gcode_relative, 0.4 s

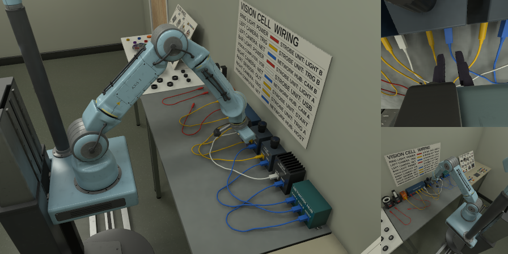R 634 9 72, 31 3 -95, 8 -100 0, 20. Base. Camera 164 -847 863, 22 76 -61, 96 -29 -1

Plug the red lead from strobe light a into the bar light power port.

G91 G1 X-44.0 Y2.7 Z6.6 A-0.1 B-0.2 C12.2 S19.7
